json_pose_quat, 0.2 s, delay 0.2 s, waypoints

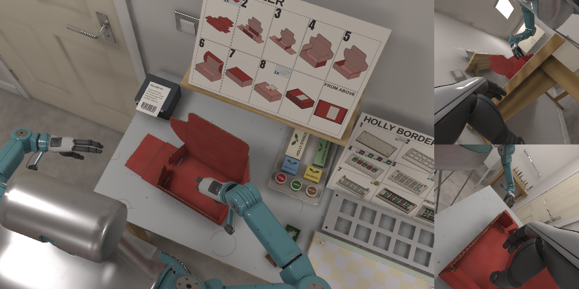R 373 -155 964, 18 -1 -98, 10 99 1, 50, tips 15 14 125, 21 79 125, 4 79 125. L 360 318 802, 29 -64 -71, -29 65 -71, 96, tips 15 13 123, 21 -106 124, 4 -106 125. Base. Camera 23 -333 2281, 35 17 -92, 44 -90 0
{"right": {"position": [0.373, -0.155, 0.964], "rotation": [0.090, 0.050, 0.995, -0.001], "gripper": 0.050, "thumb": [0.015, 0.014, 0.125], "index": [0.021, 0.079, 0.125], "middle": [0.004, 0.079, 0.125]}, "left": {"position": [0.360, 0.318, 0.802], "rotation": [0.083, -0.194, 0.903, -0.373], "gripper": 0.096, "thumb": [0.015, 0.013, 0.123], "index": [0.021, -0.106, 0.124], "middle": [0.004, -0.106, 0.125]}, "base": [0.000, 0.000, 0.000]}

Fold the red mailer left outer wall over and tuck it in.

{"right": {"position": [0.375, -0.207, 0.942], "rotation": [0.121, 0.050, 0.991, -0.004], "gripper": 0.040, "thumb": [0.015, 0.017, 0.124], "index": [0.021, 0.077, 0.125], "middle": [0.004, 0.076, 0.126]}, "left": {"position": [0.359, 0.318, 0.802]}, "base": [0.000, -0.001, 0.000]}
